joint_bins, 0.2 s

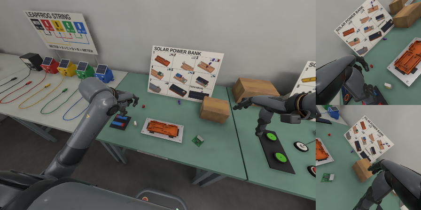R joints 44 123 -46 130 -72 38 -171, 438 -258 190, 0 0 -100, 95 32 0, 96, tips 17 -13 122, 29 106 123, 6 107 125, -18 107 121. L joints 1 33 -5 144 30 -96 20, 452 231 106, 0 0 -100, -97 24 0, 24, tips 18 -18 107, 26 -74 109, 6 -44 75, -13 -41 67. Torso joints 580. Base. Camera 127 16 534, 66 14 -74, 21 -98 0

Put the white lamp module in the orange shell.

190 124 65 130 118 135 122 255 128 128 128 128 128 128 128 128 128 128 128 128 125 124 126 128 125 129 125 61 127 130 128 128 128 128 128 127 128 128 128 127 128 128 128 128
